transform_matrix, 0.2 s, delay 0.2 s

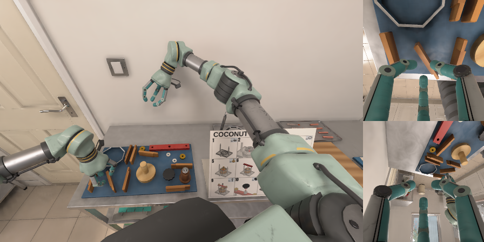R 653 -124 285, 0 56 -83, -87 41 28, 36, tips 0 -26 147, 23 12 147, -22 13 147. L 486 155 74, 0 0 -100, 20 -98 0, 30, tips 0 23 146, 20 -11 147, -20 -11 146. Base. Head -24 41. Camera 105 -34 633, 68 -31 -66, -41 -91 0
right matrix: -0.493 -0.870 -0.005 0.653 -0.721 0.405 0.562 -0.124 -0.487 0.280 -0.827 0.285; gripper: 0.036; thumb: 0.000 -0.026 0.147; index: 0.023 0.012 0.147; middle: -0.022 0.013 0.147
left matrix: 0.980 0.197 -0.003 0.486 0.197 -0.980 0.000 0.155 -0.003 -0.001 -1.000 0.074; gripper: 0.030; thumb: 0.000 0.023 0.146; index: 0.020 -0.011 0.147; middle: -0.020 -0.011 0.146
base: 0.000 0.000 0.000
head: -0.420 0.722

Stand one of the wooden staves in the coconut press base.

right matrix: -0.492 -0.870 -0.005 0.653 -0.721 0.405 0.562 -0.124 -0.487 0.280 -0.827 0.285; index: 0.023 0.013 0.147; middle: -0.023 0.013 0.147
left matrix: 0.979 0.206 0.000 0.486 0.206 -0.979 0.000 0.153 0.000 0.000 -1.000 0.065
